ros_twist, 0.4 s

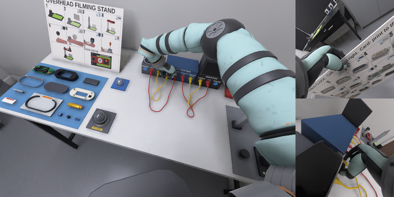R 585 -252 833, 12 -7 -99, -51 -86 0, 5, tips 14 26 90, 15 49 91, 6 38 53. L -128 632 767, 0 -1 -100, 0 -100 1, 0, tips 13 -38 104, 20 -47 105, 4 -48 105. Base. Head -14 46. Camera 155 -18 1318, 55 -17 -82, -24 -97 4

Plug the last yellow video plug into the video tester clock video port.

right_twist: {linear: {x: -0.005, y: 0.003, z: -0.001}, angular: {x: 0.00, y: 0.00, z: 0.00}}
right_gripper: {position: 0.008}
right_thumb: {thumb_x: 0.000, thumb_y: 0.000, thumb_z: 0.000}
right_index: {index_x: -0.003, index_y: 0.007, index_z: 0.000}
right_middle: {middle_x: 0.000, middle_y: 0.001, middle_z: 0.012}
left_twist: {linear: {x: 0.000, y: 0.000, z: 0.000}, angular: {x: 0.00, y: 0.00, z: 0.00}}
left_gripper: {position: 0.000}
left_thumb: {thumb_x: 0.000, thumb_y: 0.000, thumb_z: 0.000}
left_index: {index_x: 0.000, index_y: 0.000, index_z: 0.000}
left_middle: {middle_x: 0.000, middle_y: 0.000, middle_z: 0.000}
cmd_vel: {linear: {x: 0.000, y: 0.000}, angular: {z: 0.000}}
head: {pan: 0.00, tilt: 0.00}
